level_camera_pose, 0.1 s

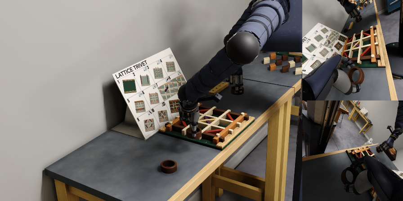R 354 772 1899, 1 100 -2, -5 -2 -100, 54, tips 15 12 124, 24 81 126, 6 81 125, -10 42 60, -22 40 54. L 118 773 1501, 1 100 1, -7 1 -100, 55, tips 15 -11 124, 24 -80 126, 6 -80 125, -10 -42 60, -21 -41 55. Base. Camera 866, -2 39 92, 100 6 0
R589693725501600498495498400054t500500500i500500500m500500500r500500500l500500500 L529693625501600501493501400055t500500500i500500500m500500500r500500500l500500500 B500500500

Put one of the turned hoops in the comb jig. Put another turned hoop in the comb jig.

R582693716501600498499498400039t501507500i500496500m500497500r500499500l501500499 L531693634501600502499502400039t500494500i499503500m500502500
